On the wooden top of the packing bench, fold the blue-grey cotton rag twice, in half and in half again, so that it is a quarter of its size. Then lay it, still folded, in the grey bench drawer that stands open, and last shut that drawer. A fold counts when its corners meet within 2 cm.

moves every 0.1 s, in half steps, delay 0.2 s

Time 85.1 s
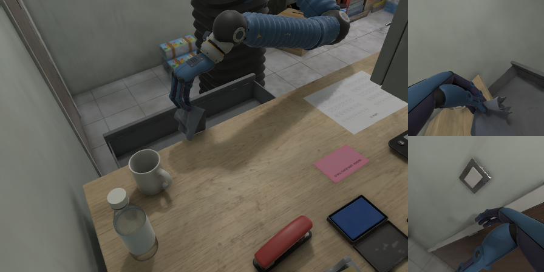C545 R347565527500600500413500451116t515473639i523611642m506611642r489612637e366528663 L476627408479597489585524547000t514468644i523455643m506454642r490458638e600619493

L541494407496500504500
L540498419494498504500
L539506437494498506500
L543514463494500506500
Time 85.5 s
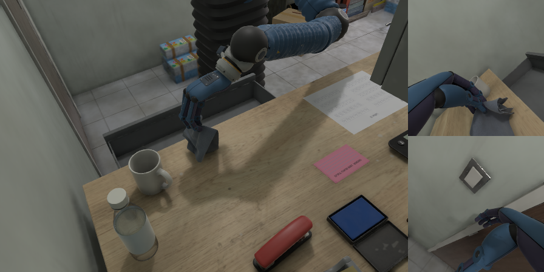C545 R347566527500600500413500451116t515473639i523611642m506611642r489612637e366528663 L484627386475596487584528546000t514468644i523455643m506454642r490458638e597615489

L549518486
L555520512496500502500
L556520528
R502496504 L555524534502500498500
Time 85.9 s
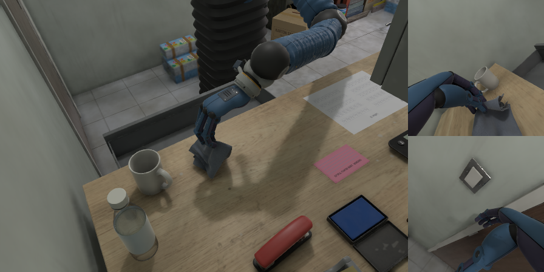C545 R347566527500600500413500451116t515473639i523611642m506611642r489612637e366528663 L493630376471595485583532546000t514468644i523455643m506454643r490458638e597617490

L550524530504500494500
L546528529505500490500
L542534527507500485500
L538534523509500485500
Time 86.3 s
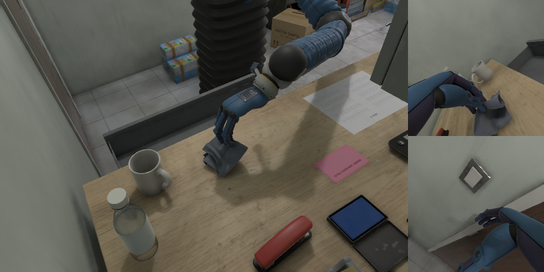C545 R347565527500600500413500451116t515473639i523611642m506611642r489611637e366528663 L504636382472595485583532546000t514468644i523455643m506454643r490458638e604622498

R500496504 L536532521509500485500
L532528520509500483500
L525524516509500481500
L521522514511500483500
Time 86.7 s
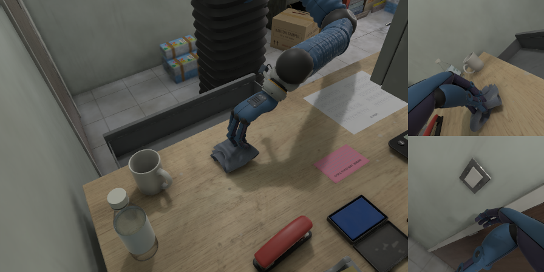C545 R347565527500600500413500451116t515473639i523611642m506611642r489611637e366528663 L513644387482598490586520547000t514468644i523455643m506454642r490458638e610621501

L517520513509500485500
L511510507
L504500506502500496500
hold
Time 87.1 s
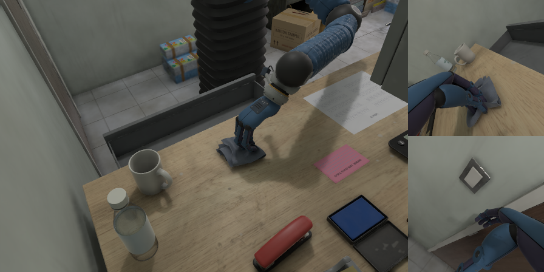C545 R347565527500600500413500451116t515473639i523611642m506611642r489611637e366528663 L518650389494600497587507548000t514468644i523455643m506454642r490458638e612617500

hold
L500496502
hold
L500490502498500502500
L496474500496500504500
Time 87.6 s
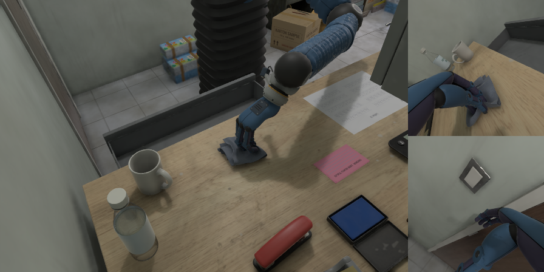C545 R347565527500600500413500451116t515473639i523611642m506611642r489612637e366528663 L519651390496600498587505548000t514468644i523455643m506454642r490458638e612616499

L492460499497500508500
L488450497495500510500
L488450497495500510500
L486448495495500510500
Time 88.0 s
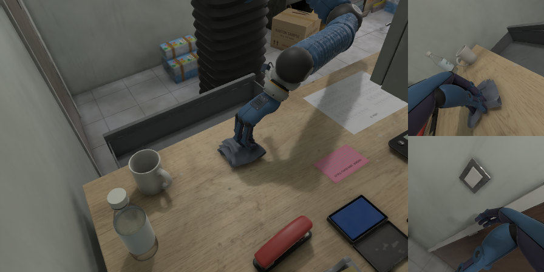C545 R347565527500600500413500451116t515473639i523611642m506611642r489612637e366528663 L517646389492600496587509548000t514468644i523455643m506454642r490458638e612617499

L483450493493500511500
L481454491493500511500
L479454492493500511500e487496487
L477452490493500513500e487494487
